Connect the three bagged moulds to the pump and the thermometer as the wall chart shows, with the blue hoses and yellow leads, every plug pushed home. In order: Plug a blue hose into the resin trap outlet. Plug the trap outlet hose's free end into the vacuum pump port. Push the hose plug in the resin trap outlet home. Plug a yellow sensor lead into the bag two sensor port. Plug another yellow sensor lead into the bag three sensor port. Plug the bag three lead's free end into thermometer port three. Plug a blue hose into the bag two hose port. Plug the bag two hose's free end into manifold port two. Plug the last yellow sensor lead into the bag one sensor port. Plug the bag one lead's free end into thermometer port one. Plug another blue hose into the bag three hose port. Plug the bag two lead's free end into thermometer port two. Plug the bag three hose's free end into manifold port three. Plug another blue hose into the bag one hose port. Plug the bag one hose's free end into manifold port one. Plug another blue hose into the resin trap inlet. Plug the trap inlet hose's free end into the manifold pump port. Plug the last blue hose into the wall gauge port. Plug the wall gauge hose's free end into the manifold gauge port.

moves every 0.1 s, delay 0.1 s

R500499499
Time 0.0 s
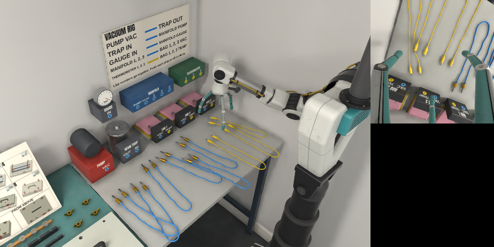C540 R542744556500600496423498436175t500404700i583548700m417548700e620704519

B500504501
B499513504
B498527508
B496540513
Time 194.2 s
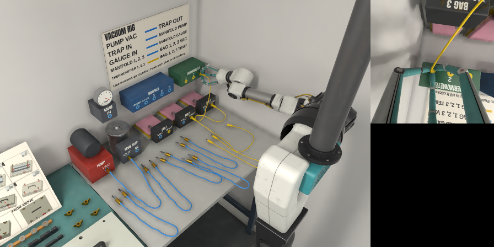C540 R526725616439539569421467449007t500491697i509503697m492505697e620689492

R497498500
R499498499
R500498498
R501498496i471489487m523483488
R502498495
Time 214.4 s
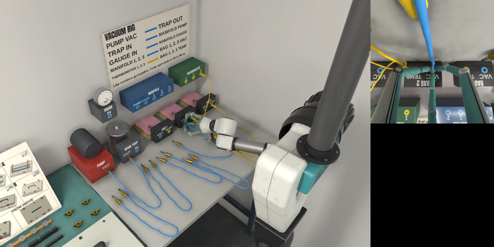C540 R504765563436547561423454455010t500489697i510507698m492505697e617717460

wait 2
R502500497
R501501498t500517494i476484488m525486488
Rt500506498i492494497m509495497
Rt500499500i500501500m499500500
R501500499t500499500i501501500m499501500
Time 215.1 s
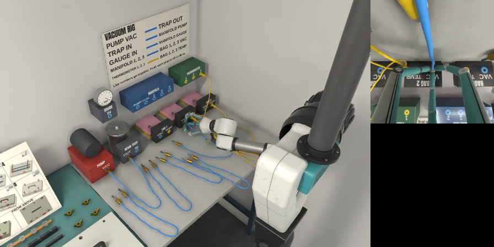C540 R504765563436547561423454455011t500488697i511507698m491506697e616717460

Rt500499500i501500500m499500500
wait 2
Ri500499499
Rt500501499
Rm501498499
Rt500501500m502498499
hold
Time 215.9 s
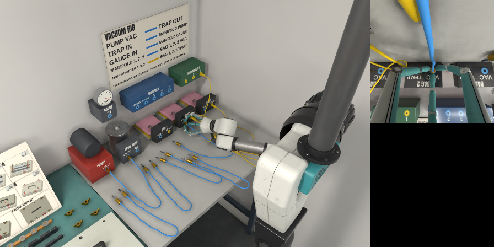C540 R504765563437548561423454456015t500487697i512508698m489507697e617717460

hold
R503491496
R505483494499499499500m502498499
R509477490499499498500i499499500
R510476485498498497500m499500500
R506483477496497496500t500499500i501500500m497502501
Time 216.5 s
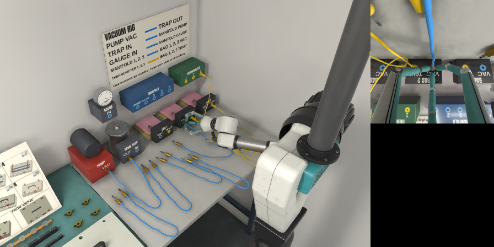C540 R506761561437549560423455455013t500487697i513508698m491506696e621715462

R499489469494496494500t500496502i503502501m495503502
R490495459493496493500t500495502i504502501m495503502
R483497452493496492500t500496502m496502502
R477497448493496492500t500497501
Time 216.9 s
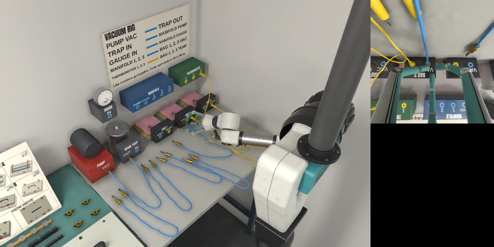C540 R506758553438555555422457455020t500484699i515509699m486508698e628710466

R474497448493495492500
R475497455493495492500
R479498463494495492500i501500501
R487502477495496494500
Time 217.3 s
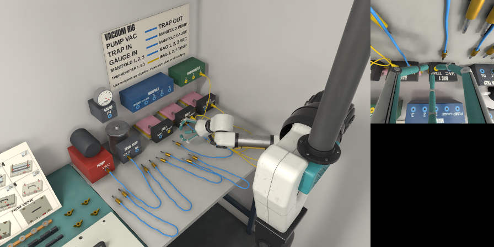C540 R499758536440565548420460455025t500481699i516509699m484509699e625710468

R493508487496497495500
R498513495
R500515498498499498500
R500511498
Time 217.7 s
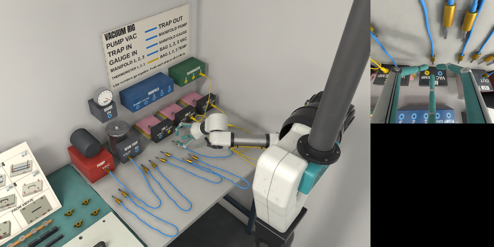C540 R496760530443571542420463454025t500481699i517510700m484509699e622709471

R500505498
hold
hold
R500501500
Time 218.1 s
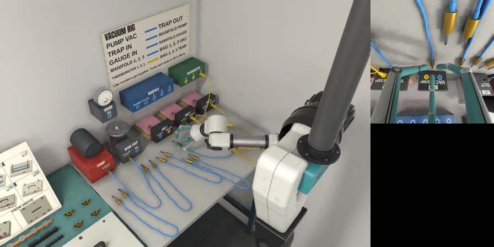C540 R496763530443572541420463454025t500481699i517510700m484509699e621710470

R499503500
R498506501
R497508501500499500500t500501500i498499500m501499500
R497509501i499500500m501500500
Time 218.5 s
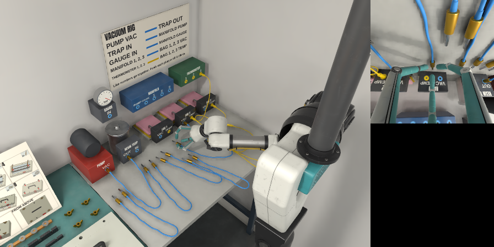C540 R495765530443572541420463454025t500481699i517509700m484509699e621710470

R498509500i499499500
R499508499
R499506499
R500503499
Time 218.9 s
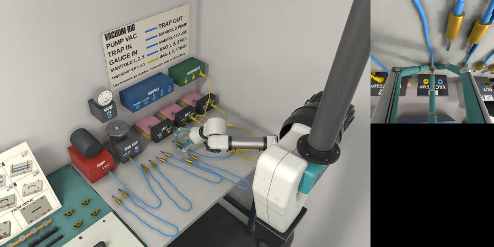C540 R494768531443572540420463453023t500482699i515509700m485509699e620711470

R500502499
R500502499i501500500
R500502499499500500500t500502501i497498500m502498500
Rt500504501i496497500m504497500
Rt500504500i496497500
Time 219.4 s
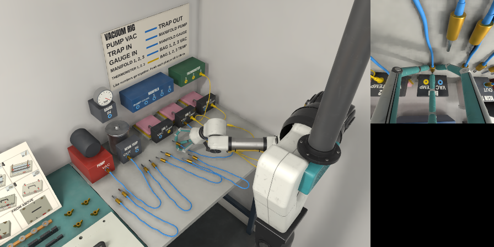C540 R495768531443571541420463453020t500484699i514509700m485509699e619711469

Rt500499500i500499500m504498500
Rt500502499i497497498m502499499
Rt500506498i492494496m506497497
Rt500508498i490493496m507496497
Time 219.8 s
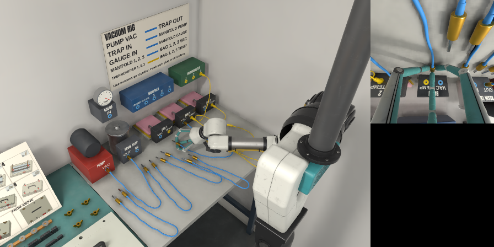C540 R495769531443572540420463453014t500486699i512508700m490506699e619711470

Rt500507498
Ri492492497
hold
hold
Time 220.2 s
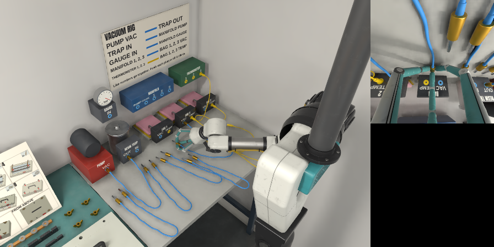C540 R495769531443572540420463453012t500488699i511508699m491505698e619711470

R500494498
R500488498
R500478499t500505499i494493498m504498499
R500472500500501500500t500504499i495493498m502499499
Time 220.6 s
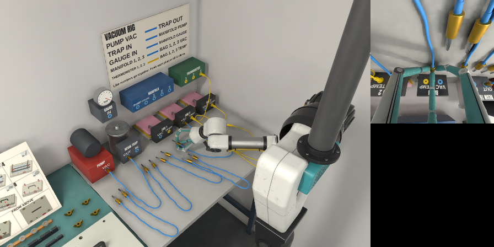C540 R494767531443572540420463453011t500488699i511508699m491505698e620710470

R500466502
R501464504500502500500
R501463507
R501463508500502500500
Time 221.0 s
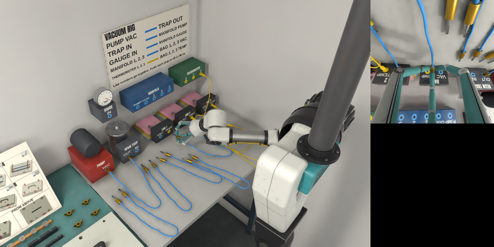C540 R495757532443572541419462454012t500487699i512508700m491505698e621708473

R501464510
R501466511500502500500
R499467514
R498468517501502500500
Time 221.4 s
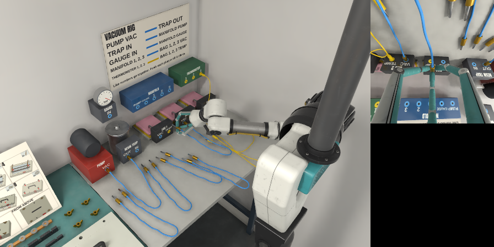C540 R495746536444572542419462456012t500487699i512507700m491505698e621704478

R497469520500502500500
R495470522500502500500
R494471524500502500500
R493472526
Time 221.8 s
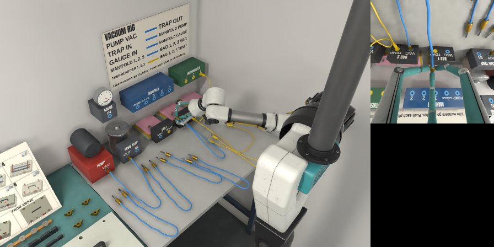C540 R494736543445572543418462458012t500487699i512507700m491505698e618700482

R491474526501502500500
R488476526t500505498m501499500
R485479524
R483482523500501500500
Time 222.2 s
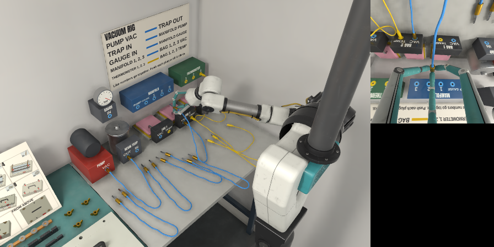C540 R491728552446571544417463459012t500487699i512508700m491505698e613697487

R482485521500501500500
R483488518
R486491515
R489493510
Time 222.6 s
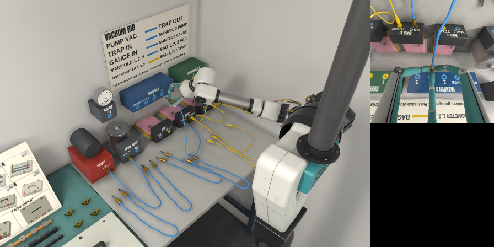C540 R485724560446572545416463460012t500487699i512508700m491505698e605694490

R494495506
R497496502
hold
hold
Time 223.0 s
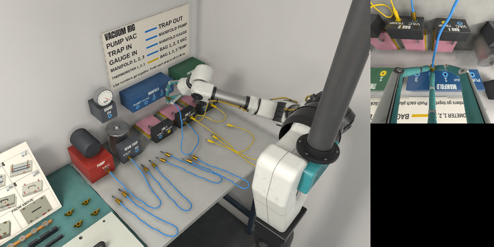C540 R483723562446571545416462460012t500487699i512508700m491505698e601693491

hold
hold
hold
hold
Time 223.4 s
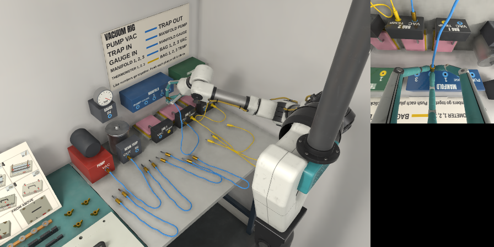C540 R483723562446571545416462460012t500487699i512508700m491505698e601693491

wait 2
R500497500
R499496502499499500500
R498496503
R497497503
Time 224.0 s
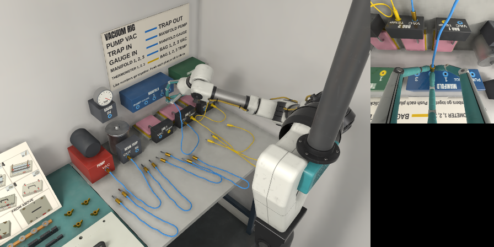C540 R482722563446572544417462460012t500487699i512508700m491505698e601693492

R497498502500499499500
R497498501
R498498501
R498498501
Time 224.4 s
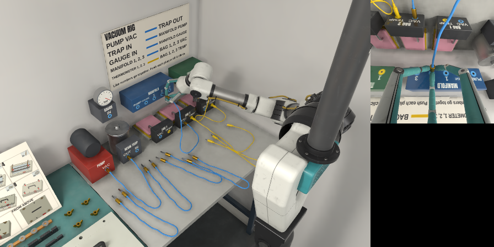C540 R481722564446572544417463459012t500487699i512508700m491505698e600692492

R497498501
R497498501
R496498502
R497498502
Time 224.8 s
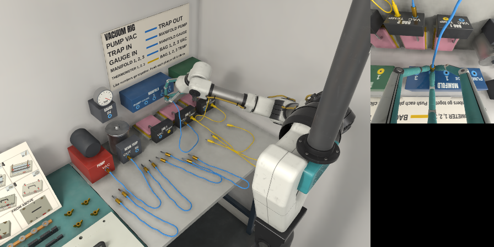C540 R481722565446572544417463459012t500487699i512508700m491505698e598692493

R497498502
R497498501
hold
Rt500506499i493493497
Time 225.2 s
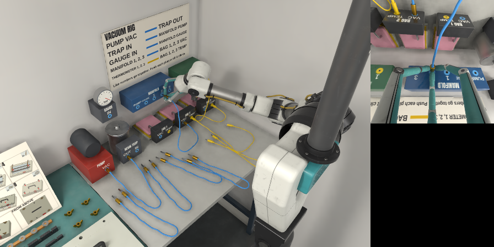C540 R480722566446572544417463459011t500487699i512507700m492504698e597691493

Ri491493497m504498499
Rt500507498i490493496m504498498
Ri490492496
Ri491492496m502499499
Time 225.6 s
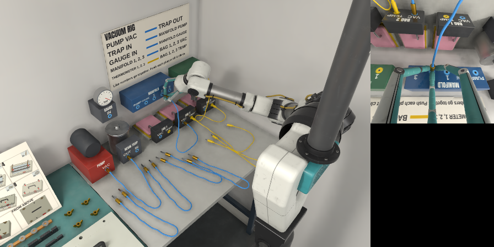C540 R479722566446572544417463459010t500487699i511507700m494503697e597691493

Rt500504499i496496498m501500500
Rt500499500i500500501m500500501
Ri501500500m499501500
R500499499t500498500i501500500m498501500
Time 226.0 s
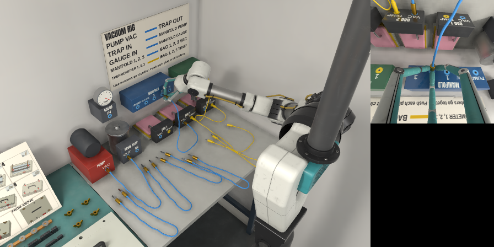C540 R479722566446572544417463459011t500487699i513508700m494504698e597691493

Rt500498500i502501499m497502500
Rt500497500m497502500
Rt500496500i503502500m494504501
Ri503501500m494504501
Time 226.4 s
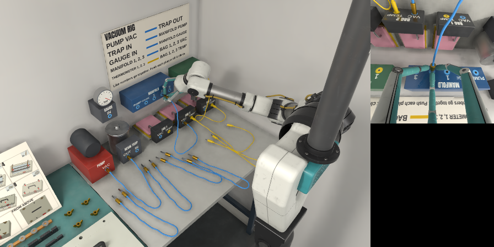C540 R479722566446572544417463459017t500483699i514509699m490506697e597691493

Rm495503501
Rm497501501
R500499498501500501500m498501501
R501500497503501503500
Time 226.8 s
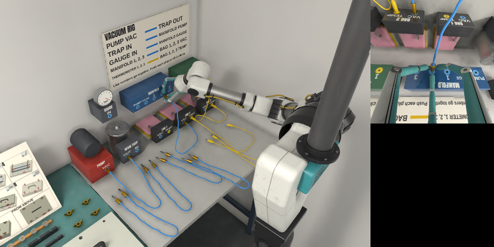C540 R479722566446572544417463459025t500481699i517510700m484509699e597691493

R502501496505501506500
R503502495507502508500
R503503495509502510500
R503504495511503511500
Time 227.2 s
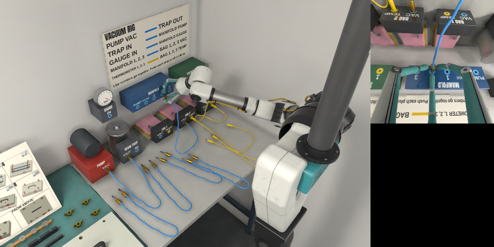C540 R480723566442566548419460458026t500481699i517510700m484510699e600694491

R503505494512503511500
R503505493512503512500
R502504493511502512500
R502505494510502511500
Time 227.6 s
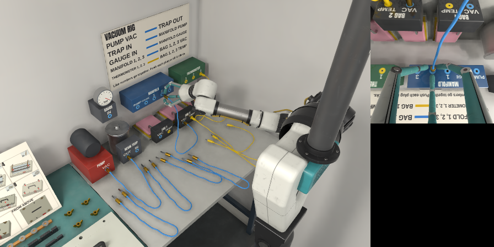C540 R480724565437552557423455455026t500481699i517510700m484510699e604702484

R502503495509502509500
R502503495507502506500
R501502496505501504500
hold
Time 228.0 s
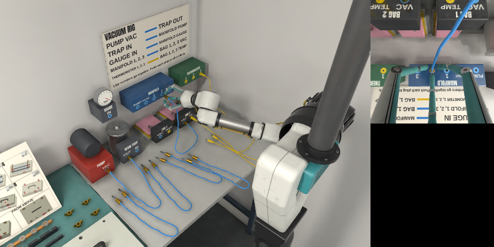C540 R481725564434540563426452453026t500481699i517510700m484510699e606709475

hold
hold
hold
R501498499t500501500i497498499m502499499
R501497499t500508498i489494497m510494497
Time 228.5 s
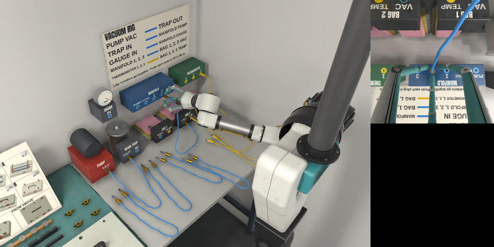C540 R481725564433539564427452452026t500481699i517510700m484510699e606711473

Rt500504500i496498500m503498500
Rt500503501i498499501m501499501
Rt500502500i496497499m504498499
Rt500515495i480488492m519489493
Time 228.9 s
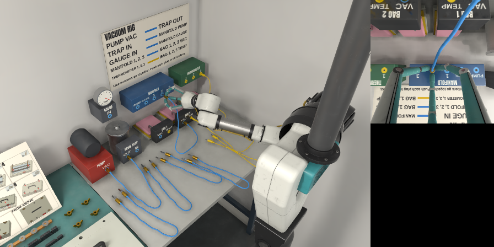C540 R481725564433539564427452452015t500486699i512507699m488507699e606711473

Rt500520491i474485487m525485488
Rt500518492i475486488m523487489
R501499498t500518493i475485488m523487489
Ri474484487m524486489
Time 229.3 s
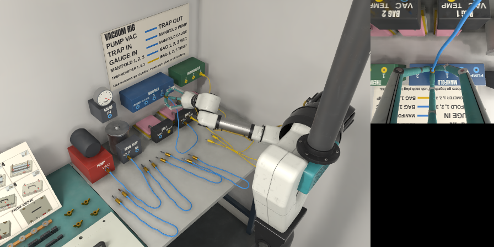C540 R481725564433538564427452452010t500489698i510506699m491505698e606711473

R500498498t500518493i473484486m525486488
R500498499t500519493i472484486m525485488
R499498500t500519492m526485487
R498498501t500520492i471483485m527485487
R497499502i470483485
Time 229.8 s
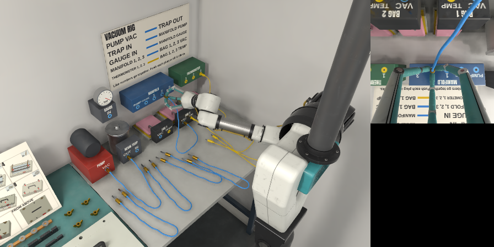C540 R481725564433538564427452452009t500489698i510506699m491505698e606711473

R496499503t500521491i469482484m528484486
R496499503t500524490i466480482m531482484
R496499504t500525489i465480480m532481483
R496500504
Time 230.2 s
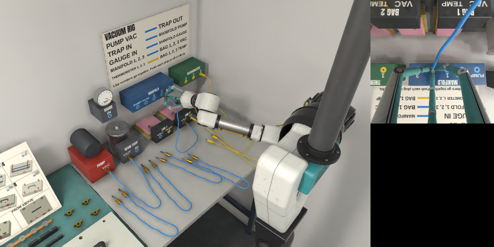C540 R480725565433538564427452452009t500489698i510506699m491505697e605710474

R496500504
R496500504
R496500504
R495500505
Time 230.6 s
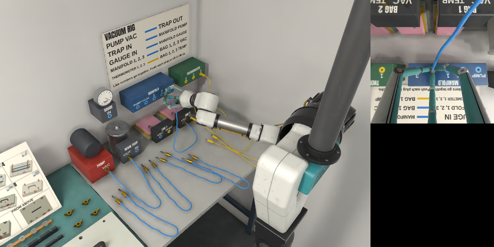C540 R479725566433538564427452452009t500489697i510506698m491505697e603710474

R494500505
R493500506
R493500507
R494500506t500524490i463481480m530481484
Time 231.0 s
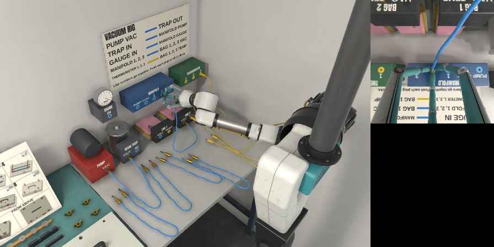C540 R479725567433538564427452452009t500489697i511505698m492506697e602710475

R494500506
R494500506
R494500506
hold
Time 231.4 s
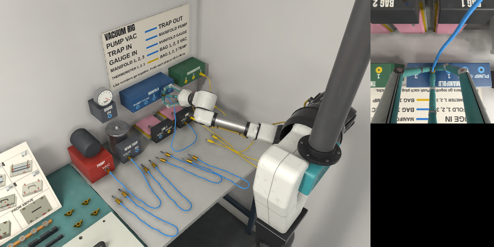C540 R477725568433538564427452452009t500489697i511505698m492506697e601709475

hold
Ri463482480
Rt500525489i464481481m531481483
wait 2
R497500503
R499500501
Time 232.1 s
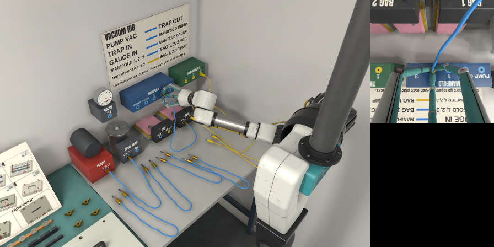C540 R477725568433538564427452452009t500489697i511505698m492505696e600709476

R500500499
R501500497
R503500496
R504500494
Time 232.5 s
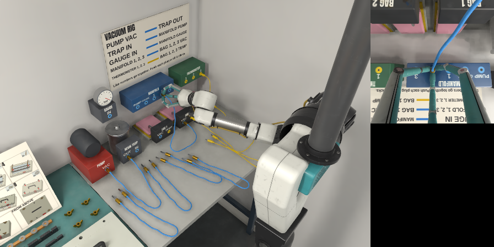C540 R477725568433538564427452452009t500489697i511505698m492506697e601709475

hold
hold
R503499495m533480482
hold
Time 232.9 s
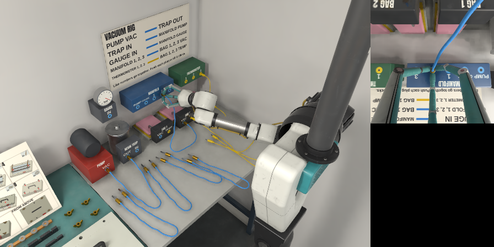C540 R478725568433538564427452452009t500490697i510506699m491506697e602710475

hold
hold
R501499497
R500499498t500519493i473484487m526485488
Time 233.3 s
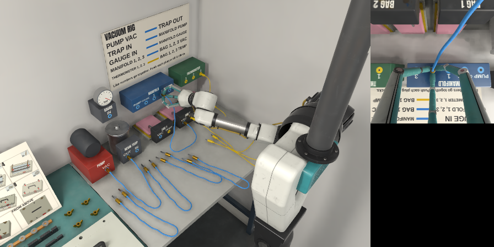C540 R478725567433538564427452452009t500490697i510506699m491506697e602710475

Rt500506498i491494497m509495497
Rt500499500i500501500m499500500
Rt500499500i501501500m499500500
Rt500498500m499500500
Ri501500500m499500500
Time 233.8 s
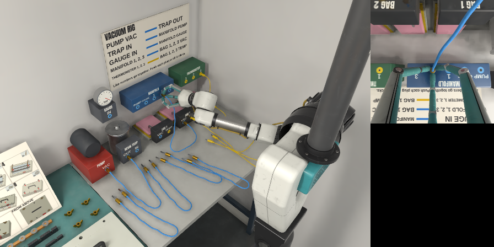C540 R478725567433538564427452452014t500487698i512507699m489508698e602710475

Ri501500499
hold
Rt500501500m500500499
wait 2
R504488495499500499500
R508478490498499498500
R516475484497498497500
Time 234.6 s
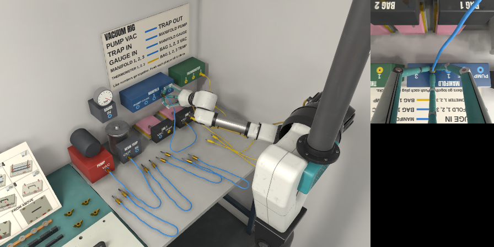C540 R478724567433539563426452452016t500487698i514508699m488508697e602709475

R525480480496497495500
R539489480495496494500t500497500i502501500m498501501
R550494483495496493500t500496501i502502501m497501502
R558500484494495492500t500496502m496501502
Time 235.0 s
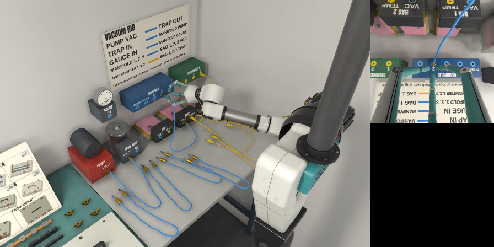C540 R487718561434545559425454452018t500485698i515508699m487508698e612704480

R560502484494495492500t500497502i501501501
R555507480494495493500
R550511477494496494500t500499500
R546520473495496494500
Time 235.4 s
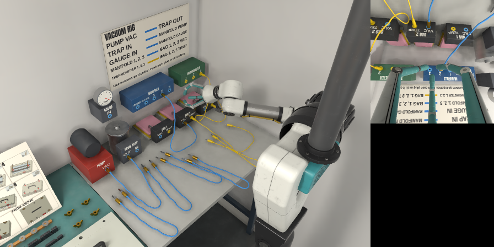C540 R507720556435554553424457451024t500482700i516510700m484509699e633694483

R544527472495497494500
R542535471496497494500
R539541471495497494500e534485484
R535544473496496494500e528490484
